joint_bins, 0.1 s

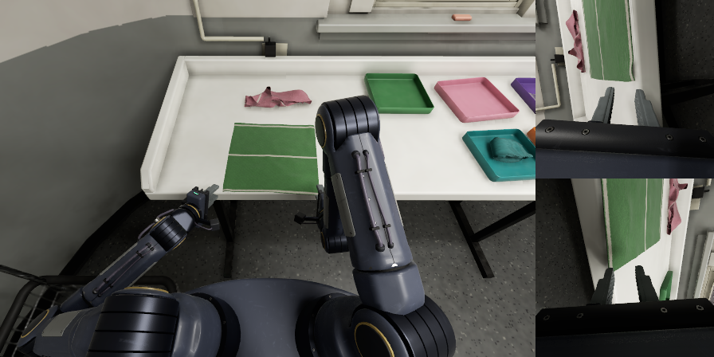R joints -20 72 -25 132 6 -80 -83, 467 -170 32, 88 2 -47, 47 2 88, 29. L joints 89 107 67 130 -163 42 -55, 466 177 34, 82 -34 -47, -43 18 -88, 29. Torso joints 597. Base. Head 0 56. Camera 43 1 749, 56 0 -83, 0 -100 0

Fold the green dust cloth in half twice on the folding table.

127 128 128 128 129 128 128 76 128 128 128 128 128 129 128 76 128 128 128 128 128 128
